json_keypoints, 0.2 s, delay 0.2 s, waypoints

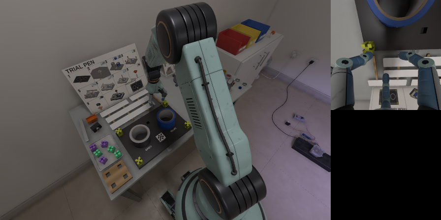R 487 -133 91, -1 -1 -100, 53 85 -2, 68, tips 0 -42 147, 36 21 146, -36 21 146. Base. Camera 30 163 711, 47 -38 -80, -63 -78 0
{"arm": {"points": [488.3, -131.9, 211.5, 463.5, -170.3, 92.1, 510.1, -96.0, 90.8], "thumb": [0.0, -41.9, 146.8], "index": [36.4, 21.0, 146.4], "middle": [-36.1, 20.9, 146.4]}, "base": [0.0, 0.0, 0.000]}

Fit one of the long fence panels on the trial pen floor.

{"arm": {"points": [495.0, -113.0, 208.2, 465.4, -146.9, 88.7, 522.8, -80.9, 87.7], "index": [36.4, 21.2, 146.3], "middle": [-36.6, 21.4, 146.3]}, "base": [-0.3, 0.4, 0.000]}
